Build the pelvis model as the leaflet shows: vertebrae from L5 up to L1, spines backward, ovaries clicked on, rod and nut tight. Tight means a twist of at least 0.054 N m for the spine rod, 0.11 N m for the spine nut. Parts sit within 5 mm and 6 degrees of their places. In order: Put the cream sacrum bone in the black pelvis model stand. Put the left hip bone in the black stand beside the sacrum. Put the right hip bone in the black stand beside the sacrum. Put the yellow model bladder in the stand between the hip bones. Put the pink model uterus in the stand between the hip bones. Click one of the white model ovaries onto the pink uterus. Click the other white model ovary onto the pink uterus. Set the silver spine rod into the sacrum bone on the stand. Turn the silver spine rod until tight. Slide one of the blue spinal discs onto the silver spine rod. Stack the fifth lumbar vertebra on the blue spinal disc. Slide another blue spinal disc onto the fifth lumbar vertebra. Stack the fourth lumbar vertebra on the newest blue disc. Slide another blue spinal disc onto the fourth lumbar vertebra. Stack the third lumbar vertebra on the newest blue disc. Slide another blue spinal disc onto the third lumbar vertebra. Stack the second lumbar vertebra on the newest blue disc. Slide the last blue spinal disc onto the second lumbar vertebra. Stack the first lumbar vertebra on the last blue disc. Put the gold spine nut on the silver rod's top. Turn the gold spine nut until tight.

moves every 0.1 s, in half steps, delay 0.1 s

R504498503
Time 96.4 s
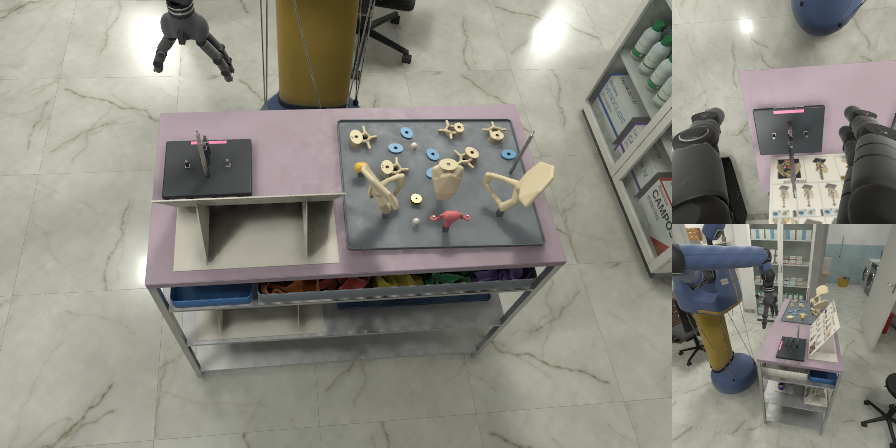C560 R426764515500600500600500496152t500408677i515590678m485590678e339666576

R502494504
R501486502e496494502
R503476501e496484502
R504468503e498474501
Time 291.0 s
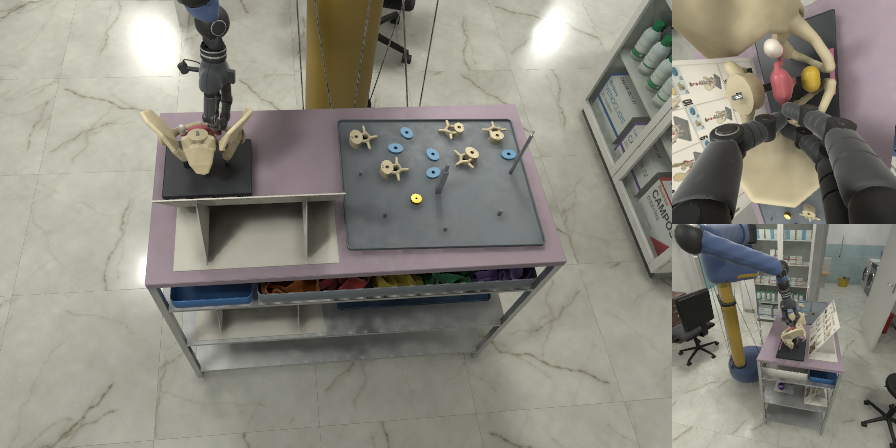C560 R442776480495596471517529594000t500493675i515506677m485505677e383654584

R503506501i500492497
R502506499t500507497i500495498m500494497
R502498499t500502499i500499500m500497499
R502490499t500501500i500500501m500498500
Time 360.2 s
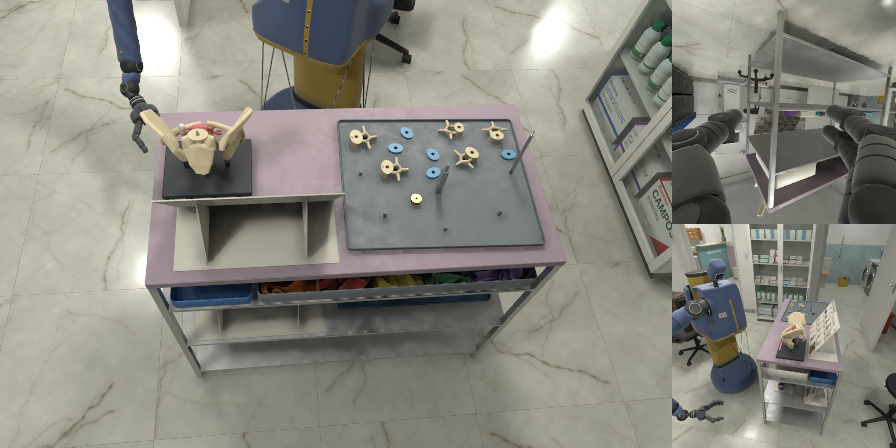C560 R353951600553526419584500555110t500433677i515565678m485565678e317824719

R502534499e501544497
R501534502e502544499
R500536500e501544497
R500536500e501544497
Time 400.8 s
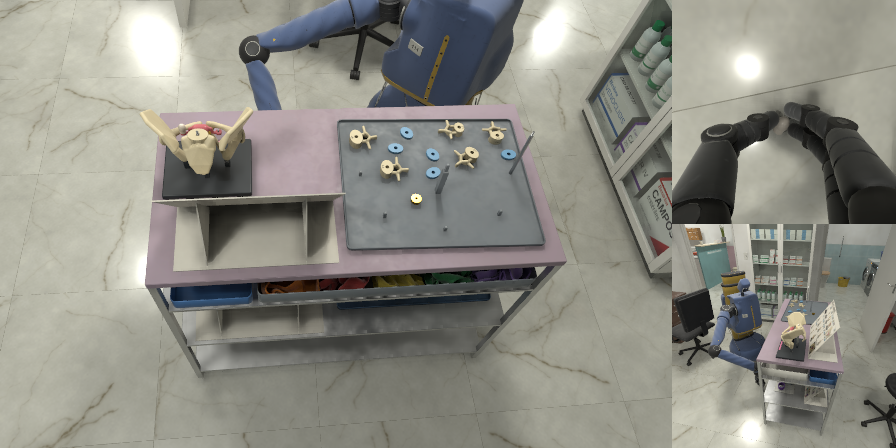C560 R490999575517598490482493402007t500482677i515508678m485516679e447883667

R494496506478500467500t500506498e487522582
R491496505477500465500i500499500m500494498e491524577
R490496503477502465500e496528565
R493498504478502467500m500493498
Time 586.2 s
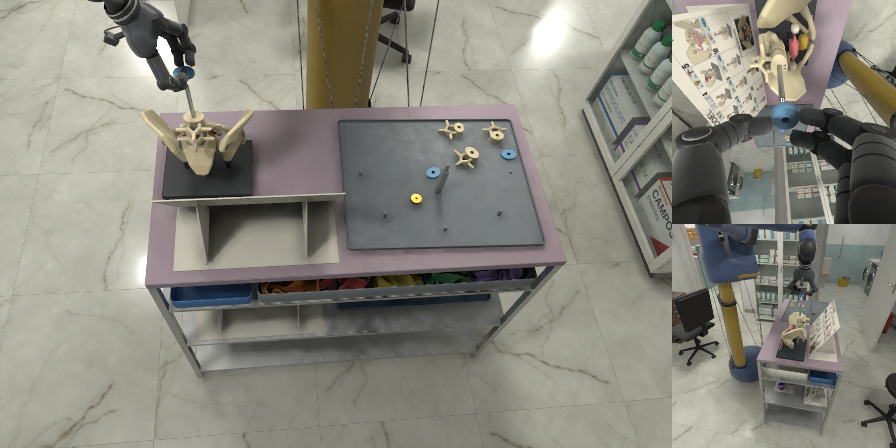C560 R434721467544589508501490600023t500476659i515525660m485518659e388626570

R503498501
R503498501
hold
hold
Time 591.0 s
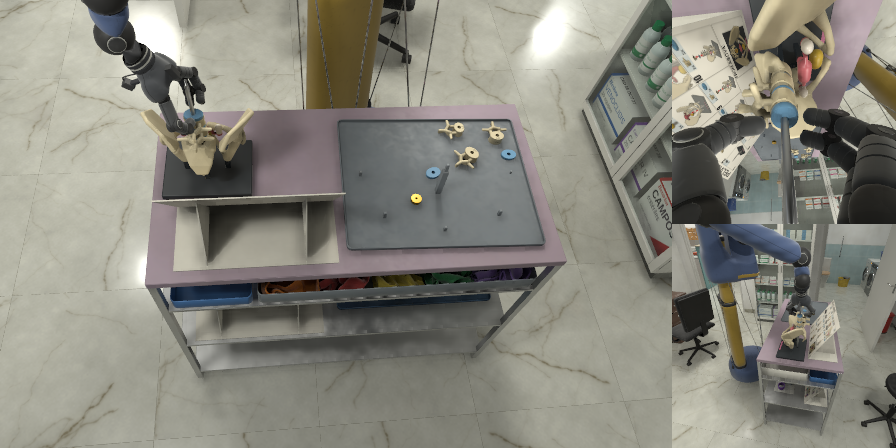C560 R433752467545589505505493600042t500467659i515532660m485531660e388627566

R465438498e505476497
R458428497e507470496
R456432498e508468494
R465448498e508474489
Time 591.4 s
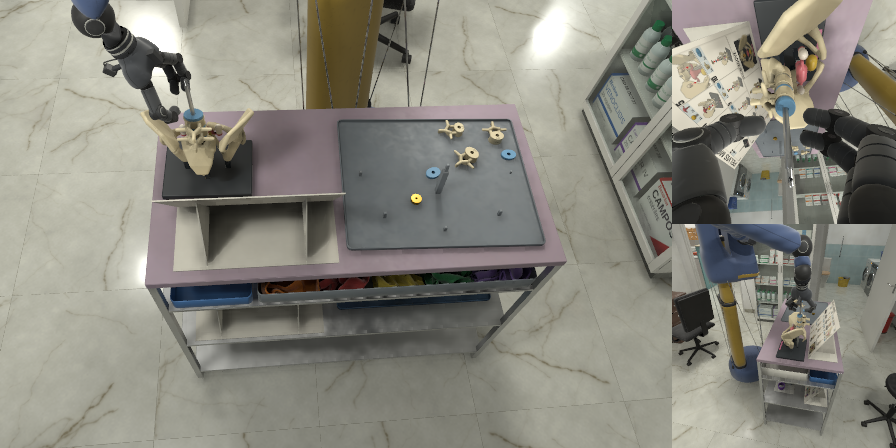C560 R425739466544590504505493600042t500467659i515532660m485531660e389620569

R480466497e507484483
R495484498e504494482
R499494498e501504481
Re501504484
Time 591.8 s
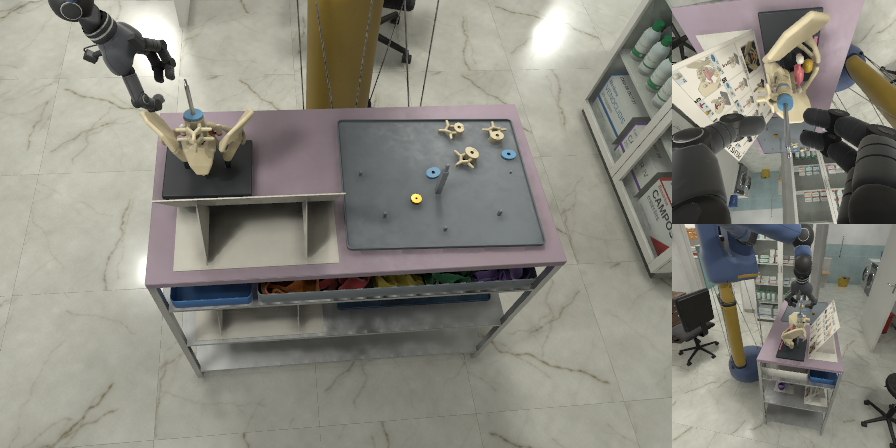C560 R420733466545589505505493600042t500467659i515532660m485531660e390618569

hold
hold
Rt500494507i500507507m500507507
Rt500476517i500525517m500526517
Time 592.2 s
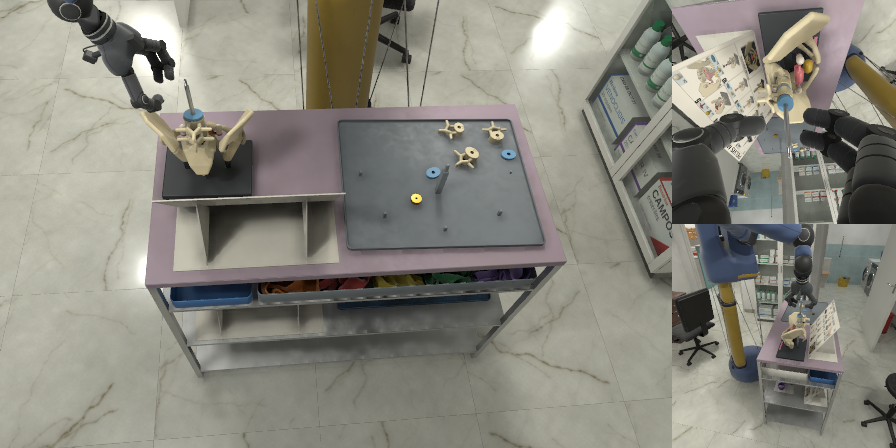C560 R420733466545589505505493600045t500465660i515533662m485533662e390618569

Rt500457518i500545518m500546518
Rt500456511i500549510m500549510
Rt500466502
Rt500481498
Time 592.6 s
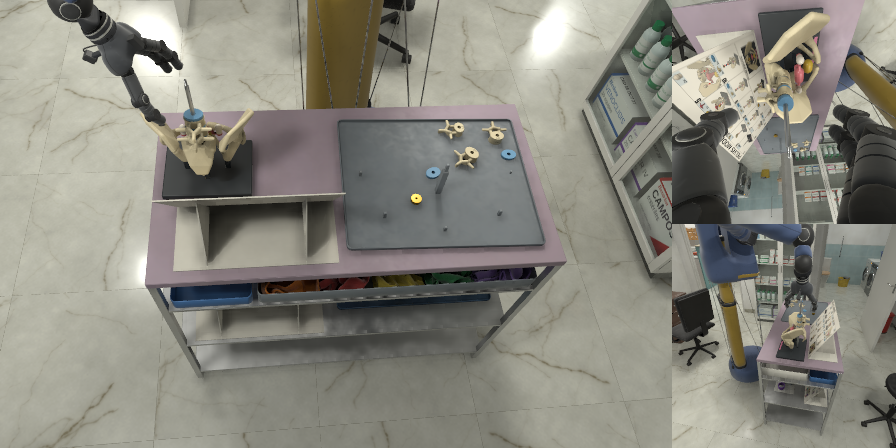C560 R420733465545589505505493600139t500421679i515582679m485582679e390618569

Rt500492498i500504499m500504499
hold
R504494500t500504500i500496500m500496500
R507482501t500512500i500488500m500488500
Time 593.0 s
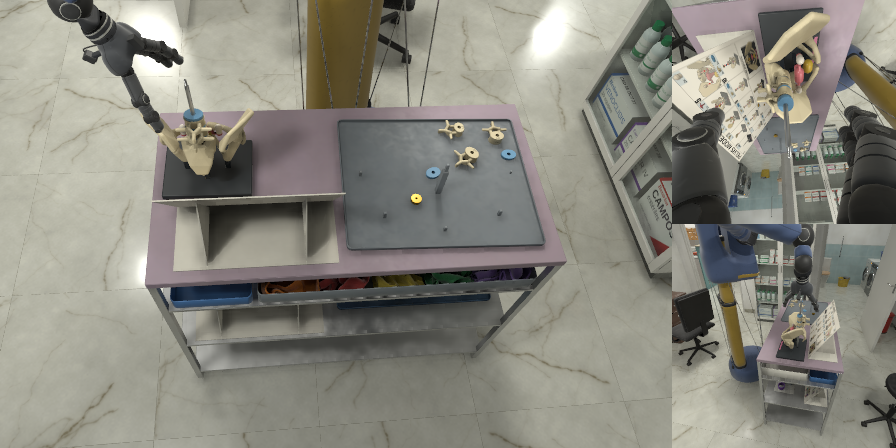C560 R420733465545589505505493600152t500409677i515590678m485590678e390618569

R513468502499498503500i500488500
R536456508497494504500t500510499i500489499m500490499
R566452513497492506500t500507499i500489499m500490499
R592464515496492509500t500506500i500489500m500489500e500502504
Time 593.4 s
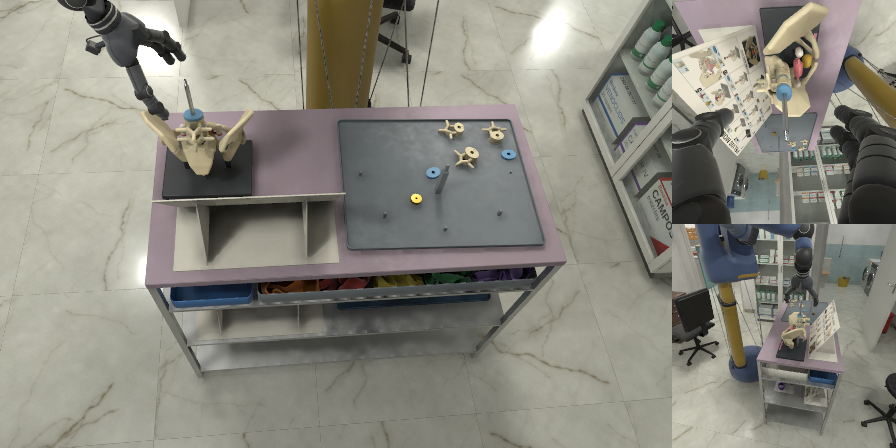C560 R427725467542591504502494600127t500424677i515573678m485574678e391614572

R607484514496492509500t500506500i500488500m500488500e497514495
R617504511497492506500t500507500i500487500m500487500e496522480
R620516509497492506500t500508500i500488500m500488500e497524465
R616524509497492506500t500508500i500488500m500488500e498528458
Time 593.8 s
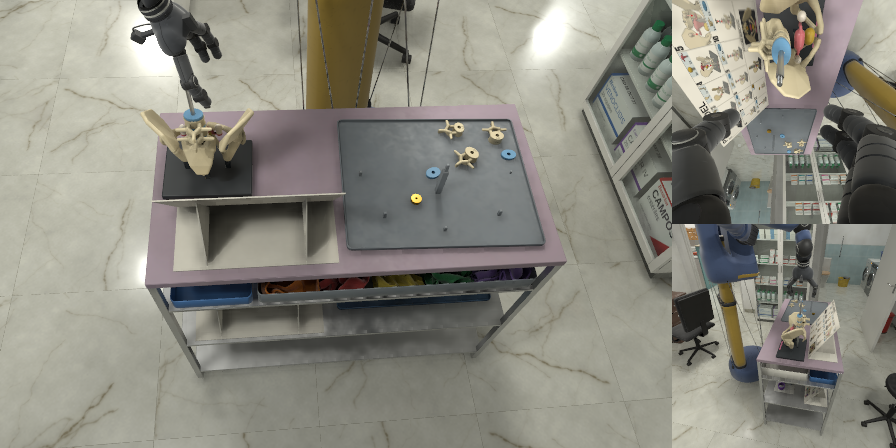C560 R448724470536593504497497600107t500431677i515560678m485560678e390616572

R616530509497492506500t500508500i500488500m500488500e499528451
R611534509497492506500t500509500i500488500m500488500e502528440
R609538510497490506500t500510500i500488500m500488500e505528432
R605538510498492505500t500510500i500488500m500488500e508528426
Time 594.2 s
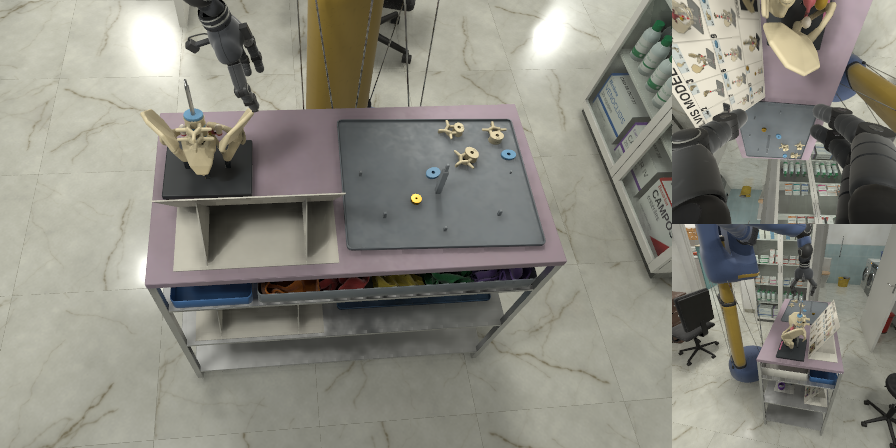C560 R471732472530595503491500600083t500441677i515546678m485546678e390621562

R607540509498492505500t500509500i500495500m500495500e512530417
R608542506497492506500t500511500i500495500m500495500e520530406
R609546510497492506500t500512500m500497500e527534397
R609546513497492506500t500511500i500498500e532538395
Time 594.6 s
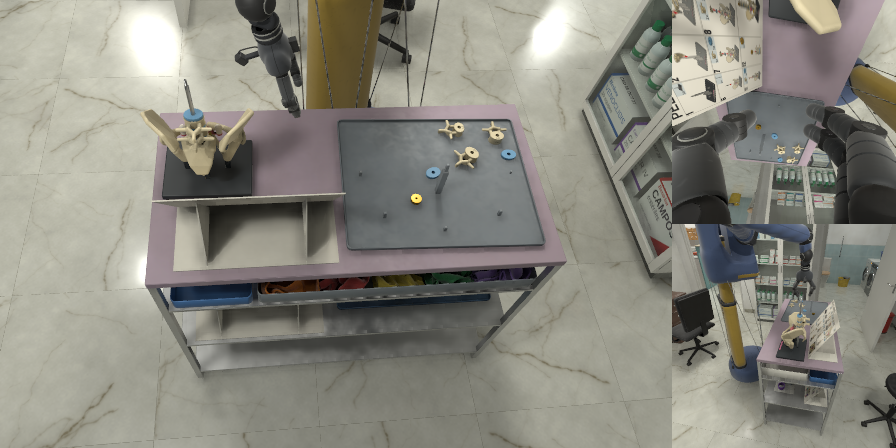C560 R497743474525597503484501599059t500455677i515537678m485537678e395630538

R609546514497492506500t500502500i500497500m500496500e536542393
R607546518498492505500t500503500i500499500m500499500
R602544518498492505500t500503500i500498500m500498500
R599544516497492506500t500507498i500497499m500497499
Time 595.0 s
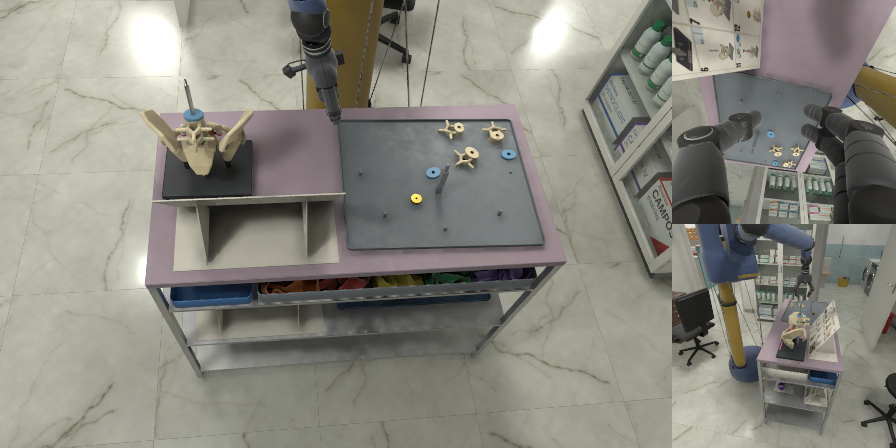C560 R519753477520598503478502598051t500461677i515535678m485535678e406640513

R597542512496492505500t500502500i500501500m500501500
R599542516497494504500
R601542516498494505500
R604542517497492506500
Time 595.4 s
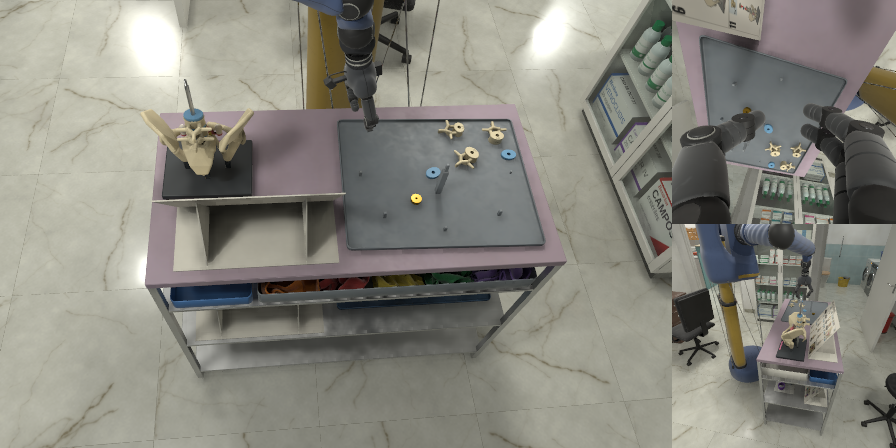C560 R541763480516599502473502596050t500463677i515535678m485535678e424653489

R602542518497492506500
R602540518498492505500e609564415
R603540515498492505500
R603540515497494506500
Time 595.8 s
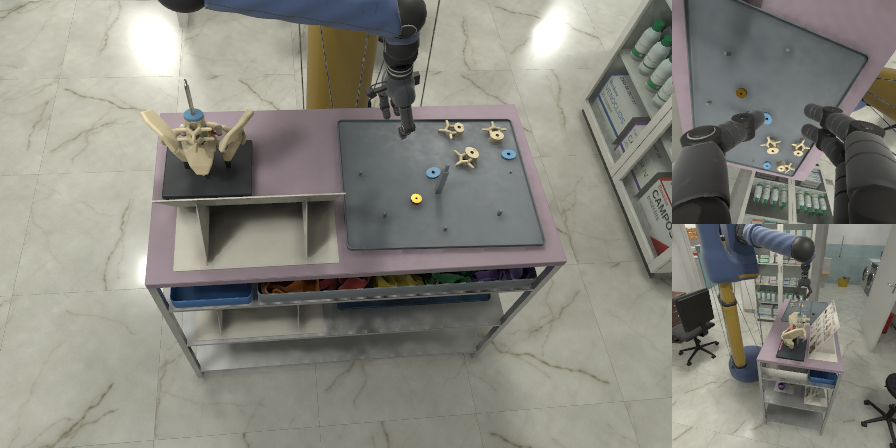C560 R560772482512599502467502595050t500463677i515535678m485535678e442665474

R602542518497494506500e625556436
R603542520498492505500e627526440
R602542521498492505500e632498441
R602542518497494504500e640484448
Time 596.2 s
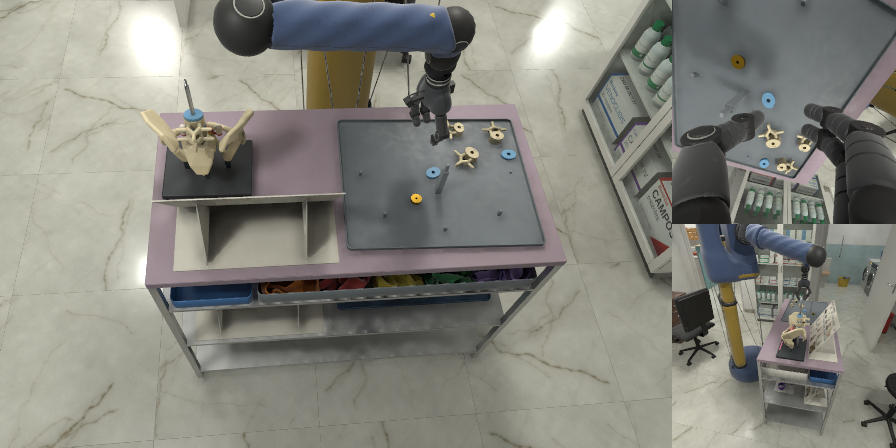C560 R585783487507600502462501592050t500463677i515535678m485535678e479675456

R599540516497494504500e637486459
R600542517498492505500e633506470
R600546522498492505500e637506477
R595546525497492504500e629508486
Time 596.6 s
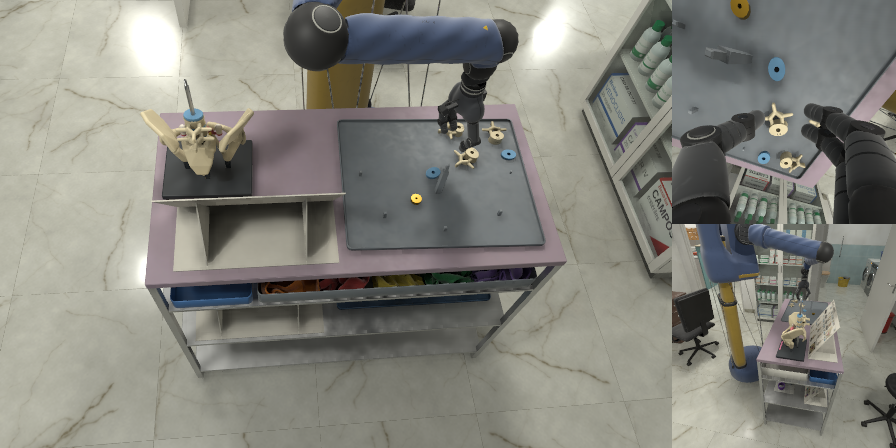C560 R607794490503600501457500590050t500463677i515535678m485535678e511675449

R585540523497492504500e611516496
R560530520499494503500
R534522514499496503500
R513512507
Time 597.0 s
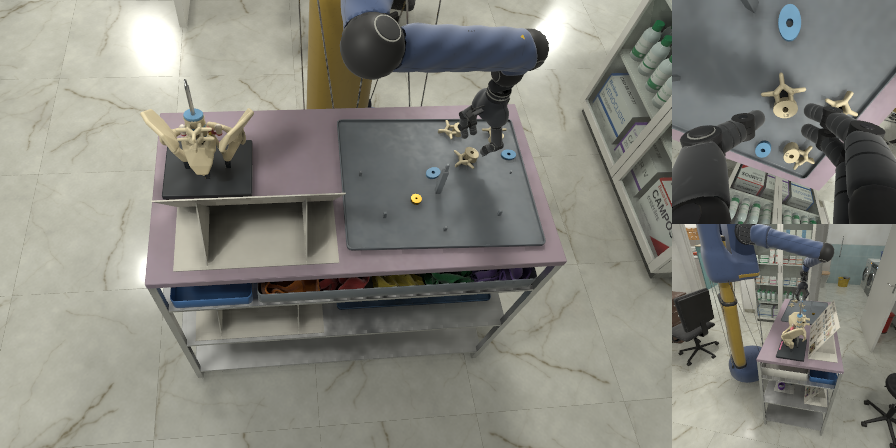C560 R620801494500600500453500588050t500463677i515535678m485535678e530678449

R505502504
hold
hold
hold
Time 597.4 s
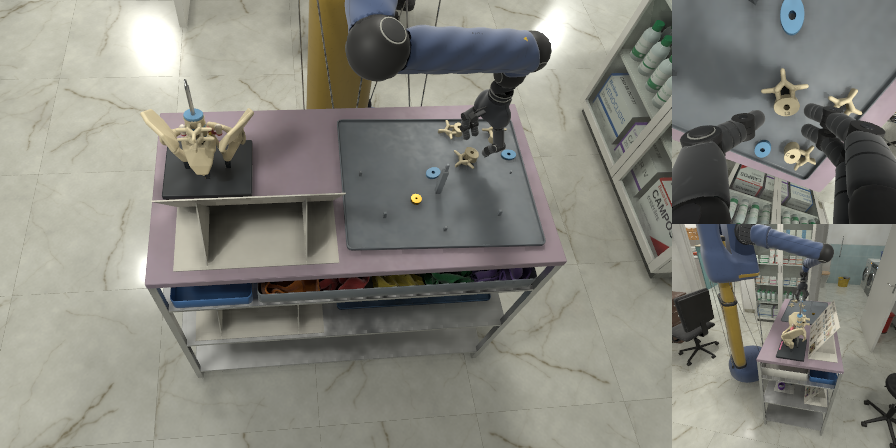C560 R621802494500600500452500588050t500463677i515535678m485535678e532679449

hold
R497498504
R496498505
hold
R498496505
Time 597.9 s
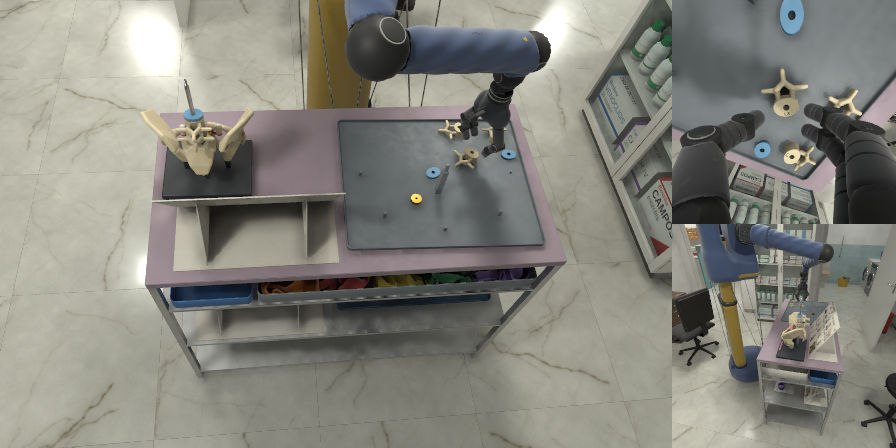C560 R621802494500600500452500588050t500463677i515535678m485535678e531679449

R500496504
hold
R502502504
R502516504
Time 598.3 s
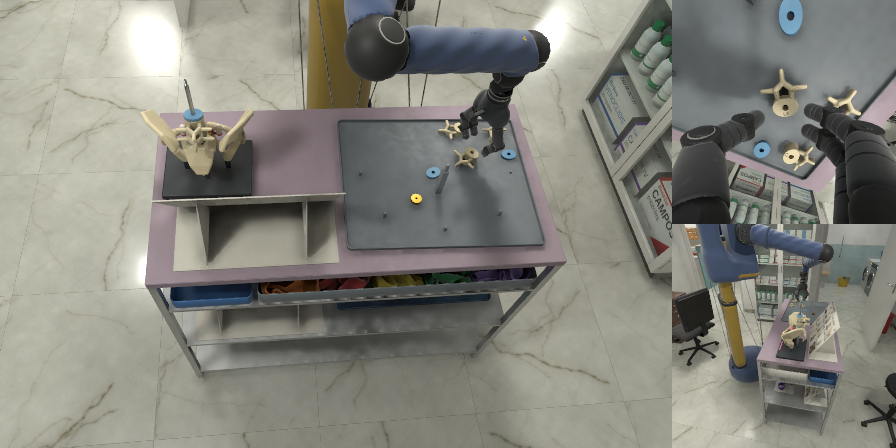C560 R621802494500600500453500588050t500463677i515535678m485535678e531679449

R499532503
R499550503
R502556504
R502544504
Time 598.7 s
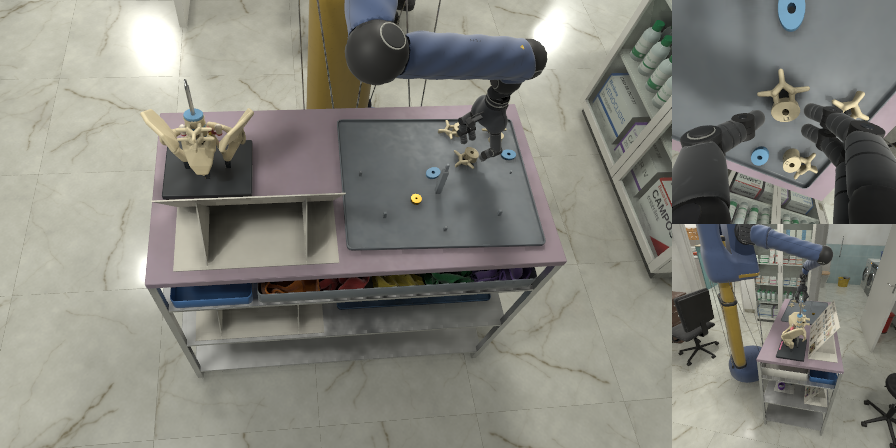C560 R621811494499600500452500588050t500463677i515535678m485535678e532685450

R502524504
R499510503
Re497498499
hold
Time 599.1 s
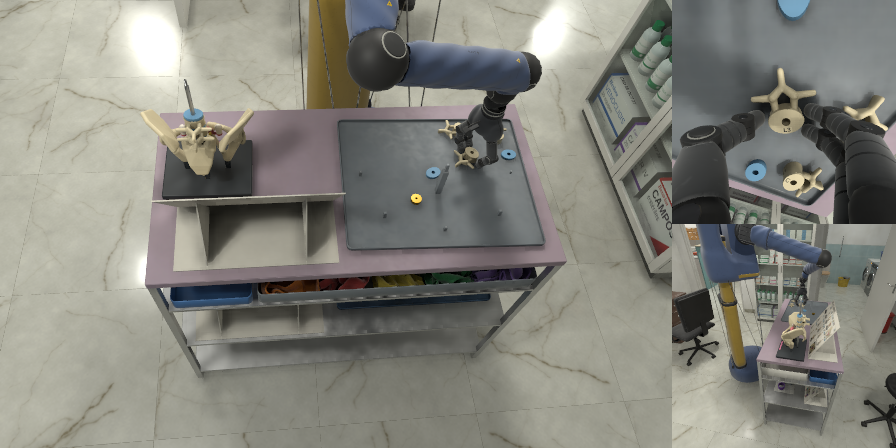C560 R621816494500600500453500588050t500463677i515535678m485535678e533687451

Rt500505500i500495500m500495500
R500498504
Rt500506500i500495500m500495500
Rt500506500i500495500m500495500
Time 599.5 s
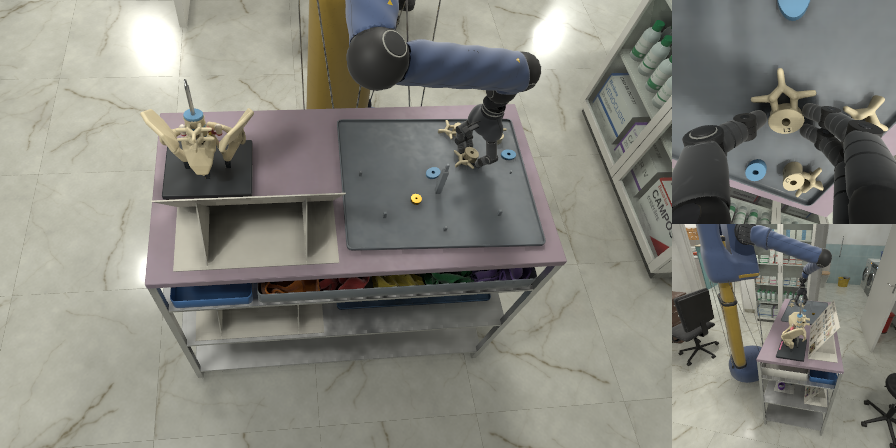C560 R621816494500600500453500588044t500466677i515532678m485532678e533687451

Rt500501500i500499500m500495500
Ri500501500m500495500
Rm500495500
Rm500495500
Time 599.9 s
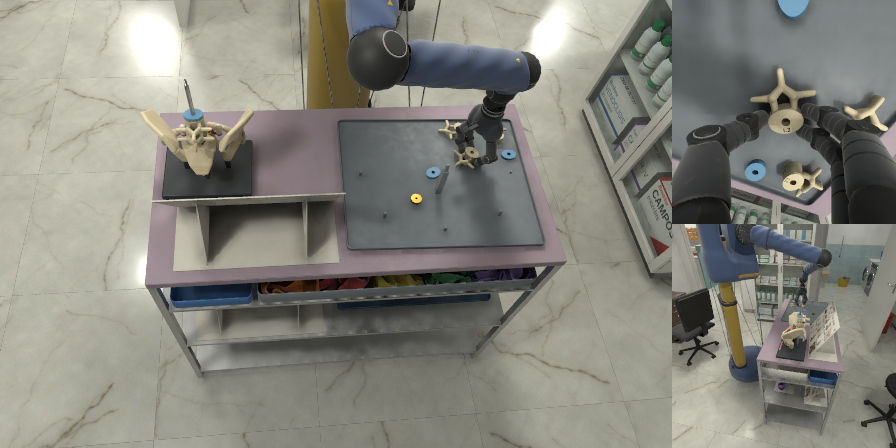C560 R621816494500600500452500588039t500468677i515532678m485526678e533687451

Ri500499500m500499500
Rt500505498i500497499m500499499
Rt500507498i500495499m500497499
R501496502t500507498
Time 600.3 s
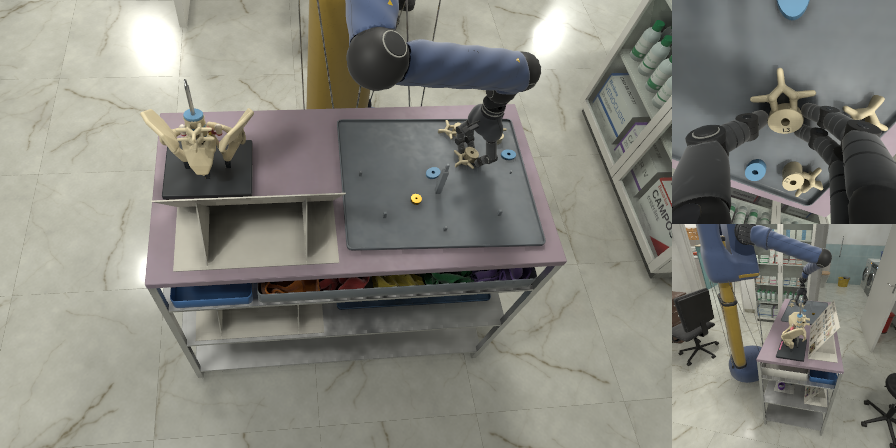C560 R621816494500600500453500588037t500469676i515531678m485525678e533687451

R501488502t500507499i500494499m500495499
R500478500t500508498m500494498
R500466500i500493498
R501460502t500508498i500492498m500494498
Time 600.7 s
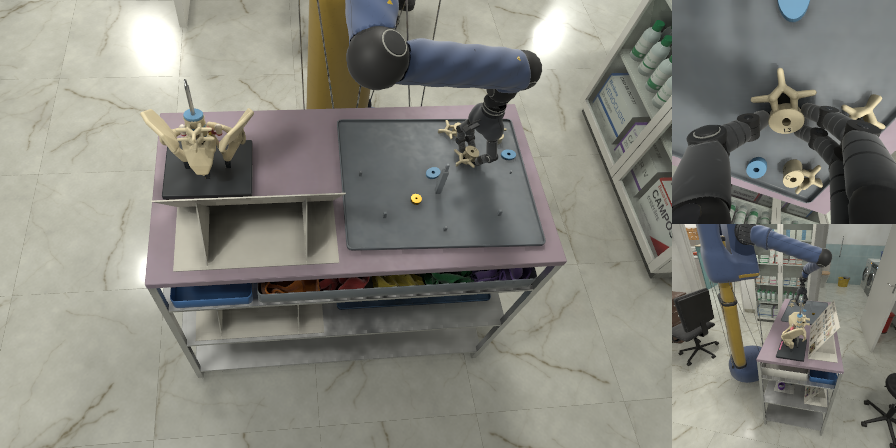C560 R621814494500600500452500588035t500470676i515531678m485524678e532686451

R500464504
R500472504
R499486503
R499494503
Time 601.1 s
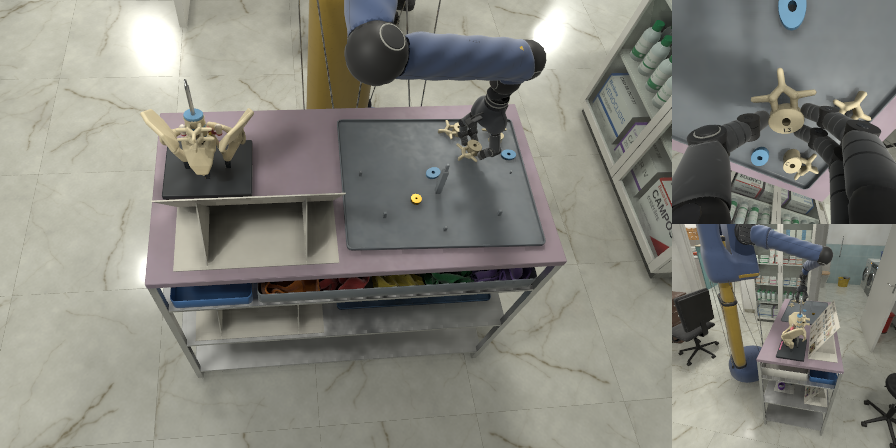C560 R621807494500600500453500588035t500470676i515531678m485524678e531682450

hold
hold
R494488501500496500500
R484478499500492500500
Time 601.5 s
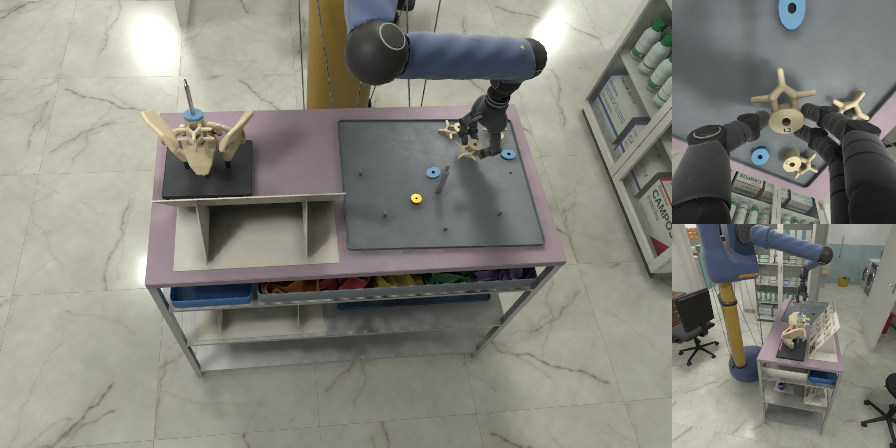C560 R621807494500600500452500588035t500470676i515531678m485524677e531682450

R460466496499490498500
R436456495501488497500e423464496
R417454492501484497500
R404456490501484497500t500509497i500492498m500494498
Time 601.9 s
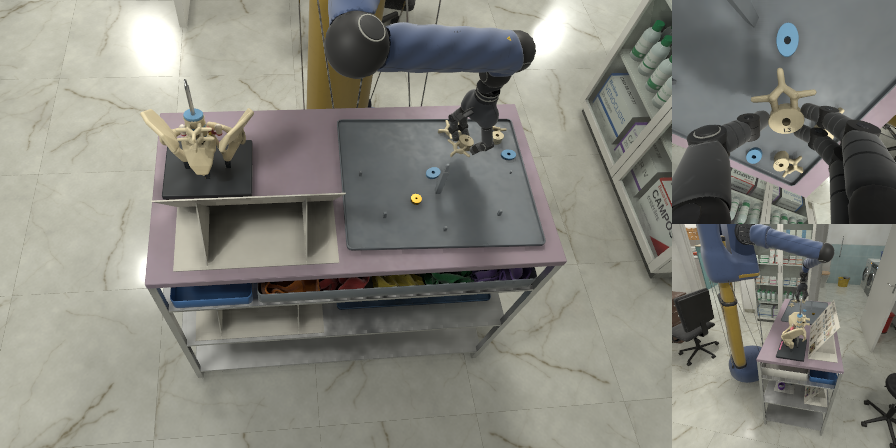C560 R608798492502600500443501582035t500470676i515531678m485524677e516675448

R400458487502486499500t500510497i500491498m500493498
R399456485502486499500t500511497
R400456490500486500500t500511497i500490498m500492498
R401454493500486500500
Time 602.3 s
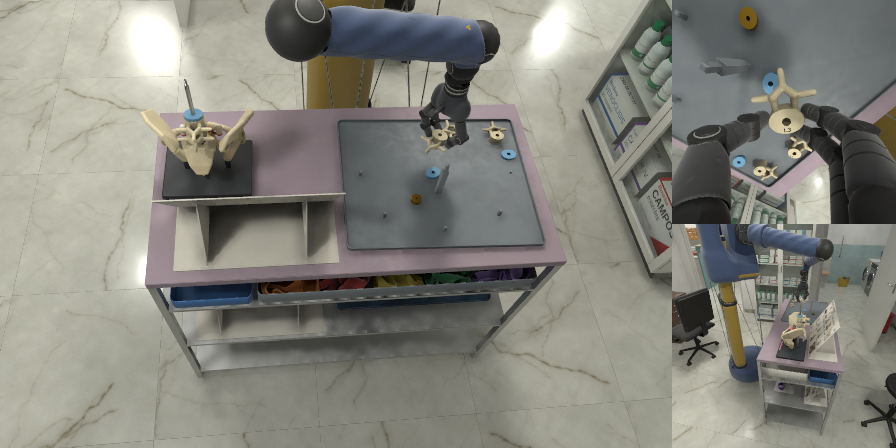C560 R586789489504600501435502576034t500471676i515531678m485524677e488668452

R403452492500486500500e378464540
R405452491500488500500e379462546
R405454491500488500500
R405456491501488502500
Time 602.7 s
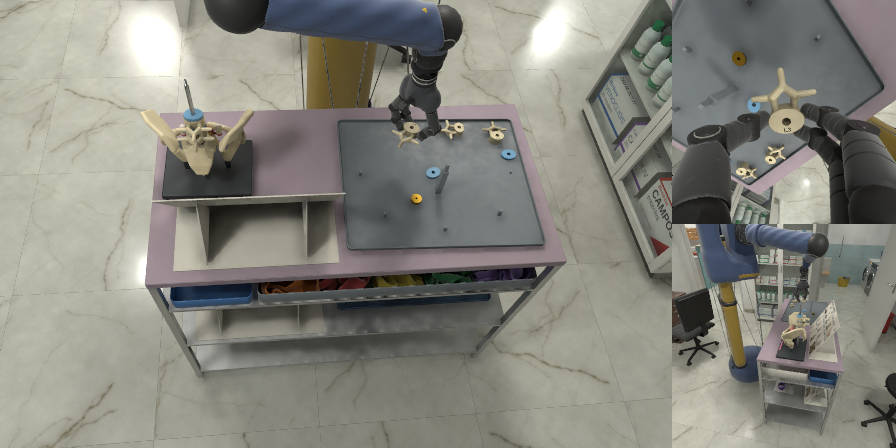C560 R565780486505600501428503569034t500471676i515531678m485523677e462661462

R400454492501488502500
R399450488500488500500
R401450489500488500500
R400448487498488501500
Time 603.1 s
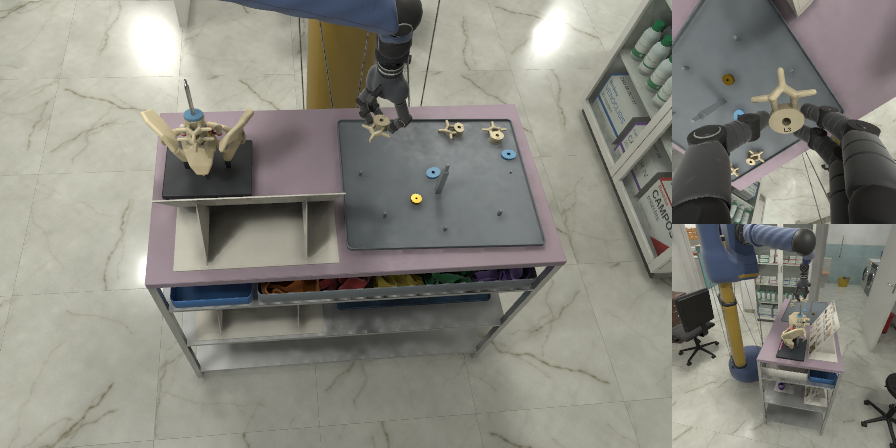C560 R546771483505600501422503563034t500471676i515531678m485523677e442657473

R403448488499488503500
R402448491499488503500
R402448491501488502500
R402446491501488502500
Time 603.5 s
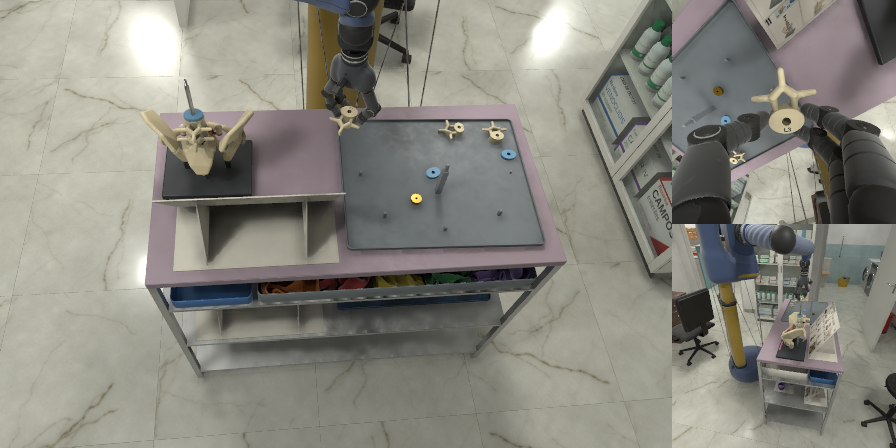C560 R522759480505600502416503554034t500471676i515531678m485523677e415654499

R406448489499488503500
R410450489499488503500e441482590
R410450489499488503500e449466588
R408448490499488503500e454452588
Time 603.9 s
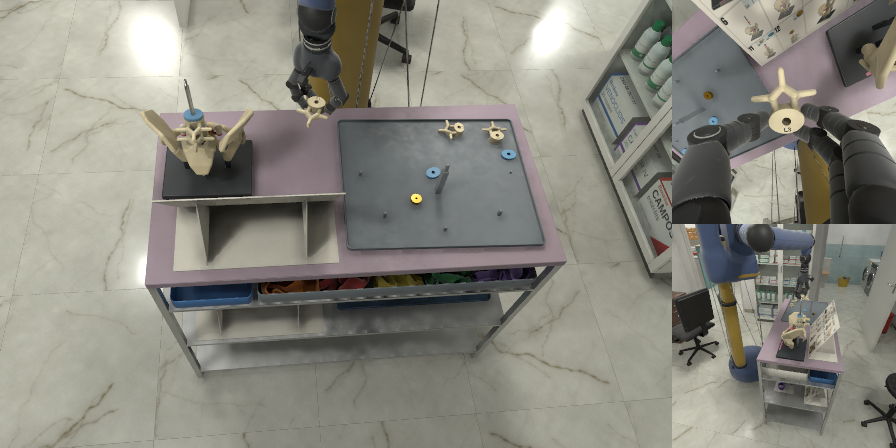C560 R501748476504600501412503546034t500471676i515531678m485523677e402650519

R407448491499488503500e462448586
R408450492499488503500e469448582
R409448494499486503500e470450584
R409444494497486504500e477446580
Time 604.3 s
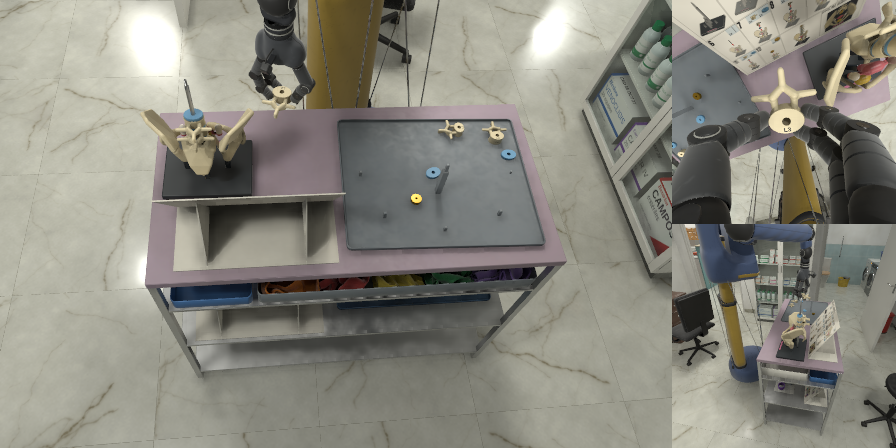C560 R483739474503600501408502539034t500471676i515531678m485523677e395641533

R406446493497488504500i500489497e482444577
R405448491499488503500e486446573
R406446493499486503500e493448565
R409446494500486504500e496448556
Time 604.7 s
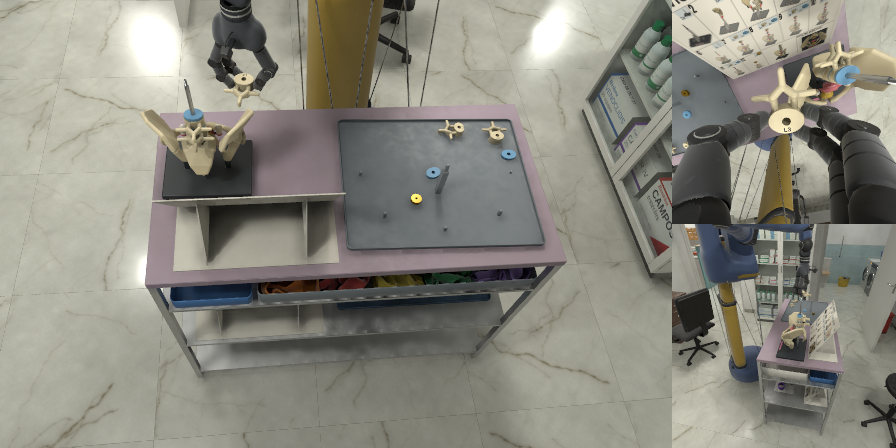C560 R463727472502600500404502529034t500471676i515531678m485523677e391630550

R410448493498486505500e499454550
R412454492498484505500e500456547
R419468493499484503500e512436535
R430482492499486503500e520416525
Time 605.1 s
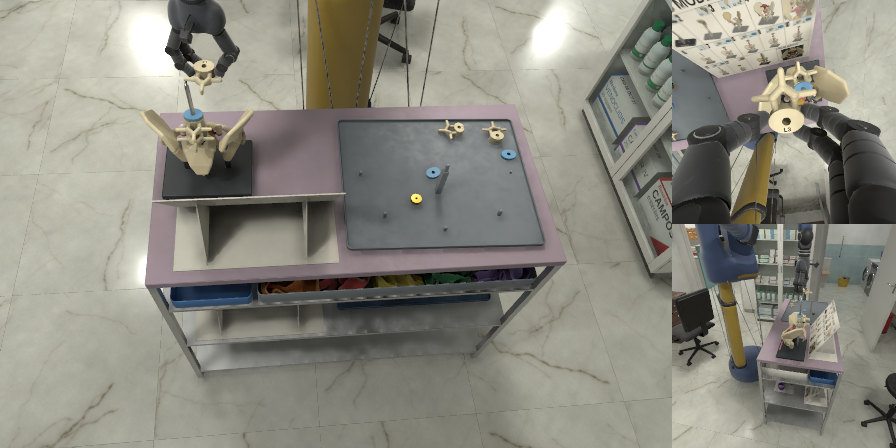C560 R443718470499600500402499518034t500471676i515531678m485523677e390619563

R454500495499490503500e521430509
R478512498499492503500e512462498
R493510499e504488495
hold
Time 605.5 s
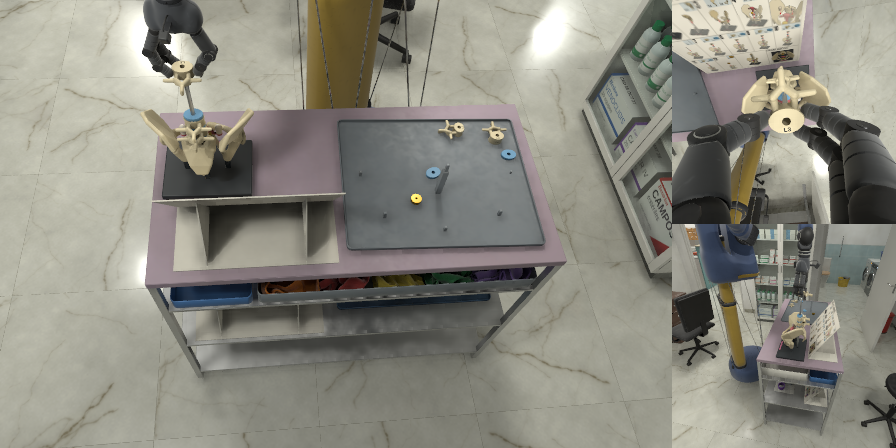C560 R433718469498600500401498510034t500471676i515531678m485523677e394605566

hold
hold
hold
hold
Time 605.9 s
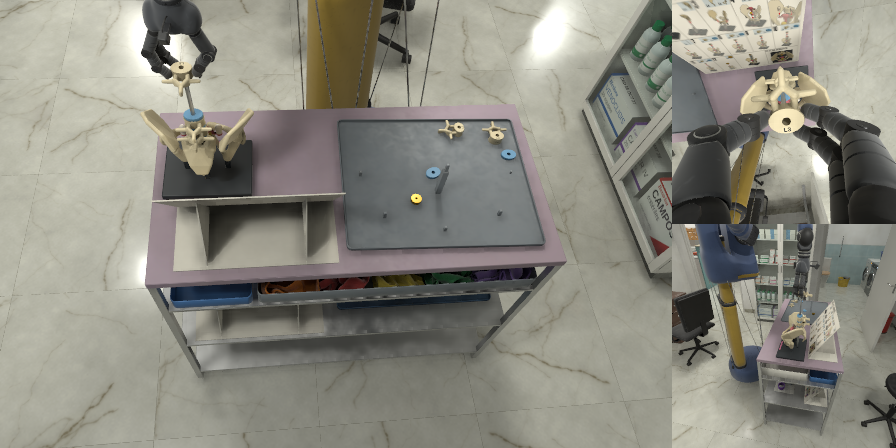C560 R433719469498600500401498511034t500471676i515531678m485523677e394605567

R506498499
R508498498
hold
hold
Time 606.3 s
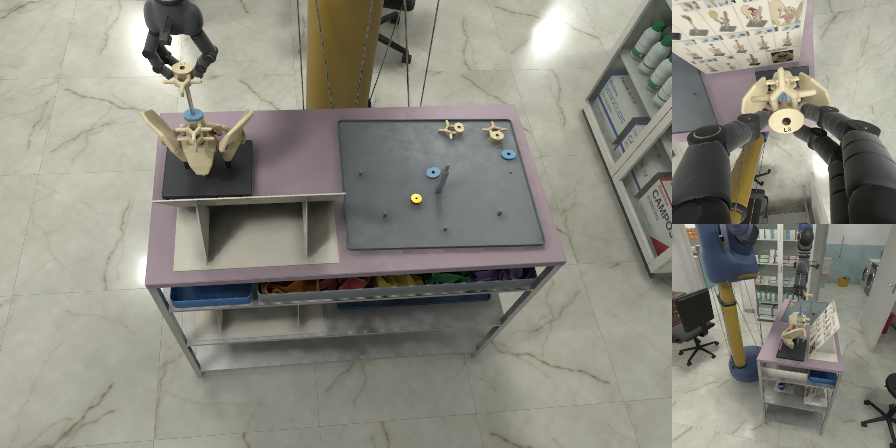C560 R434719468498600500401498511034t500471676i515531678m485523677e394605566

hold
R503502501e502494492
R503508501498500501500e507484492
R503512501e509482491
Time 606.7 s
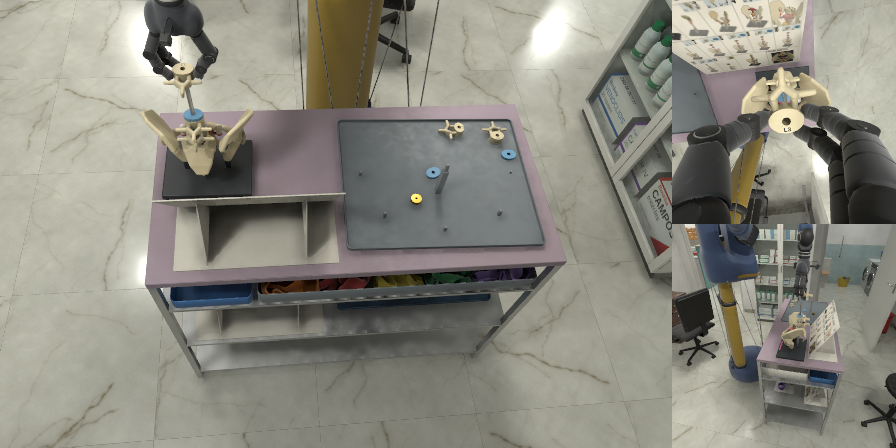C560 R434720468498600499401498511034t500471676i515531678m485523677e395603566

R503514501e508486489
R503516501497502499500e505496488
R503516501e500506491
R503514501e497512490
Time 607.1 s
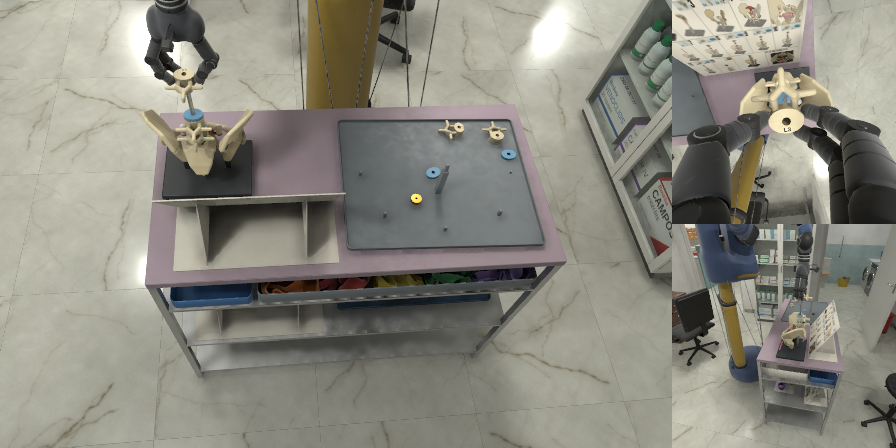C560 R434724468498600498401498512034t500471676i515531678m485523677e396601565

R503512501
hold
hold
hold
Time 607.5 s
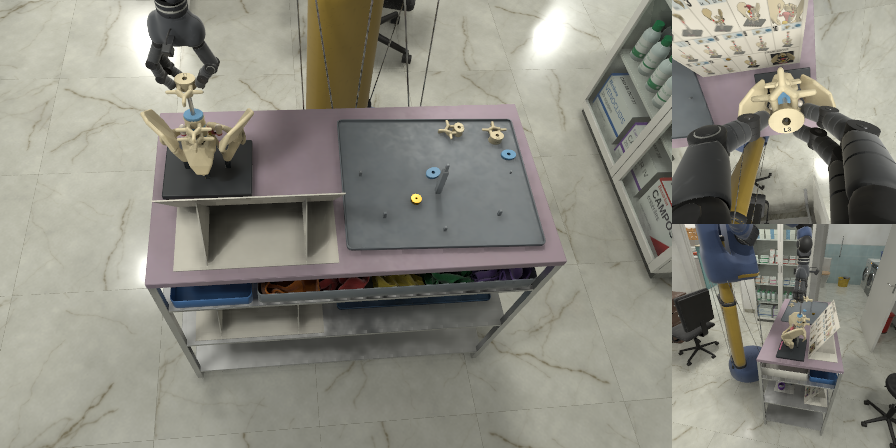C560 R434726468498600498401498512034t500471676i515531678m485523677e396601565

R503508501
R501522502
R500544500
R500560500499502498500
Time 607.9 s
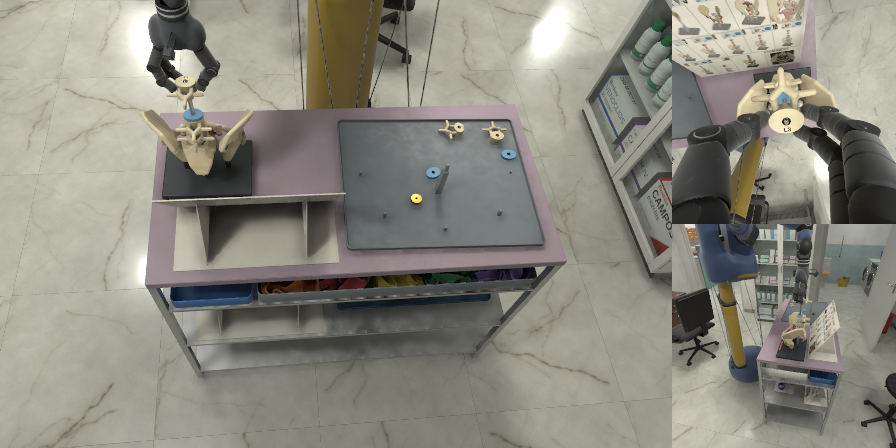C560 R434731468498600498401498511034t500471676i515531678m485523677e395603563

R501566502e492534477
R501560502e491534480
R503548501
R503534501
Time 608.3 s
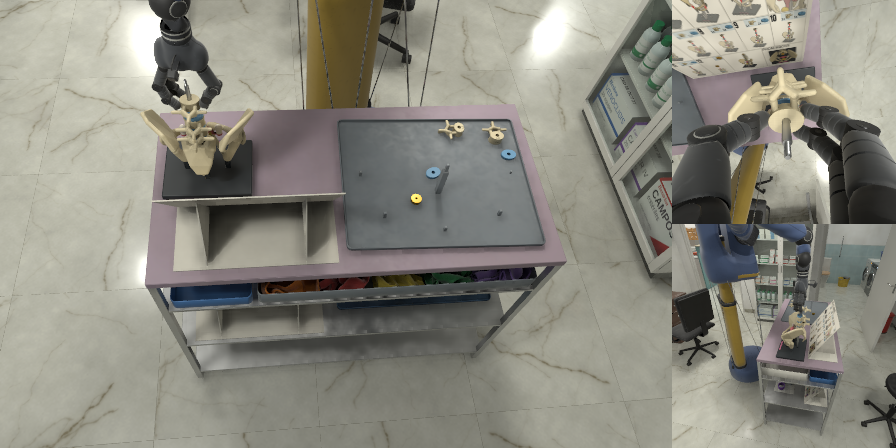C560 R434745468499600498401499512034t500471676i515531678m485523677e394609559

R503520501
R502512504
R502504504
Rt500508498i500492498m500495499
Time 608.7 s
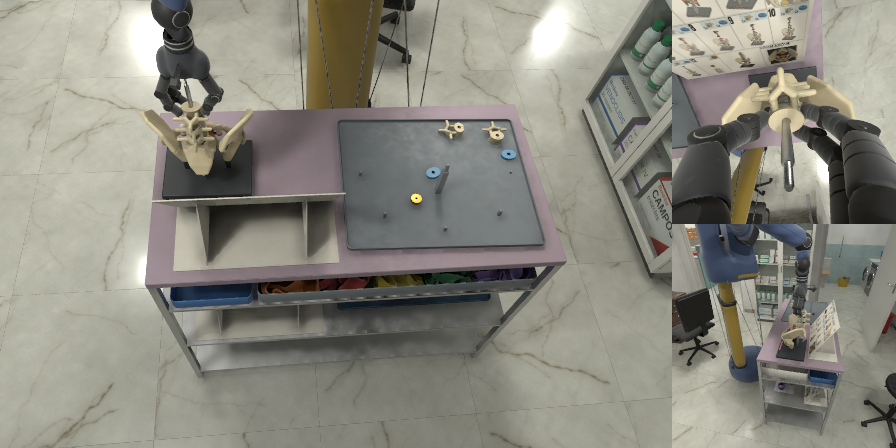C560 R434748468499600498401499512034t500471676i515531678m485523677e394610558

Rt500503499i500497499m500498499
Rt500499500i500501500m500501500
Rt500498500i500502500m500502500
Rt500497500i500503500m500504500
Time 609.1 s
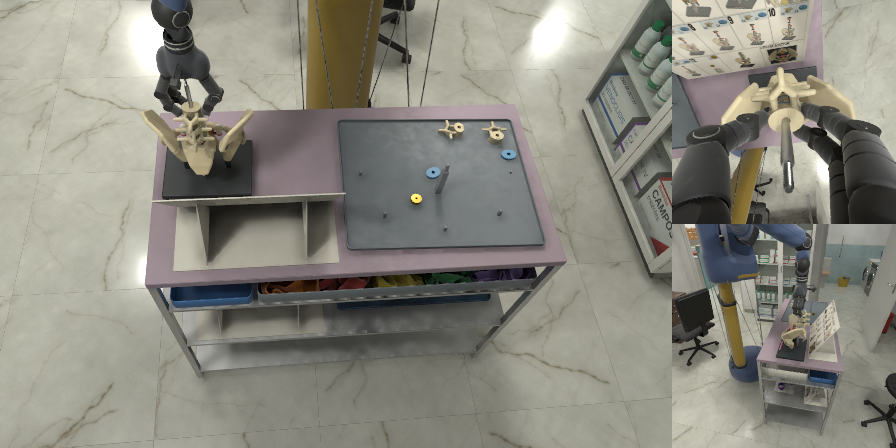C560 R434748468499600498401499512037t500469677i515532678m485524677e394610558

Rt500496500i500504500m500505500
Rt500495500i500505500m500511500
R503498501t500497500i500502500
Ri500499500
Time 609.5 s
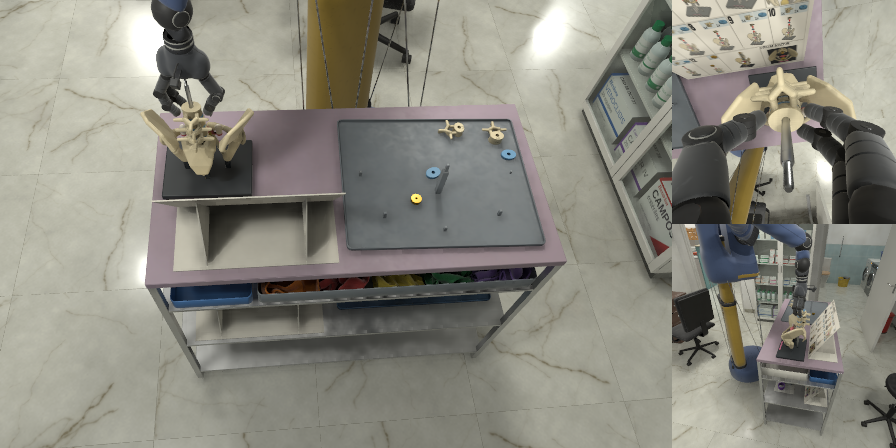C560 R434748468499600498401499512049t500464677i515537678m485533678e394610558

Ri500499500
Ri500499500
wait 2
R503482501
R502464499
